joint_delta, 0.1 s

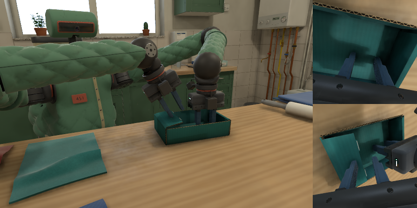R joints 104 35 -88 119 -88 67 -63, 655 57 87, 24 41 -88, 43 77 48, 32. L joints 119 41 -115 111 -72 78 -147, 711 147 15, 0 0 -100, 51 86 0, 39. Torso joints 453. Base. Camera 1061 -416 295, -69 66 -29, 70 72 -3

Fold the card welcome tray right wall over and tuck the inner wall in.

R494500499500494492501499 L493499495502492493503501 T499 B500500500
